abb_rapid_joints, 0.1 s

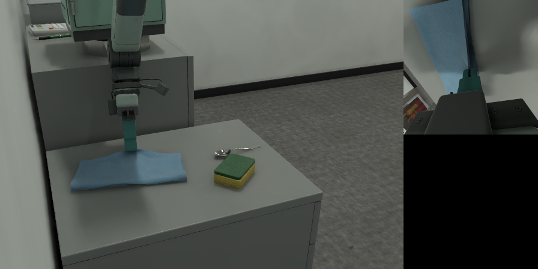R joints -2 91 0 122 7 -57 100, 308 -41 40, 40 -9 -91, -89 20 -41, 2. Camera 1231 -220 524, -83 33 -44, 37 93 0
MoveAbsJ [-2.4,91.3,-0.1,121.9,6.9,-57.1,99.8], vmax, fine, tool0;
g_MoveTo 2.4;

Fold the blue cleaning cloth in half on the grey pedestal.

MoveAbsJ [-1.8,90.5,0.0,121.4,6.3,-51.3,99.3], vmax, fine, tool0;
g_MoveTo 0.0;
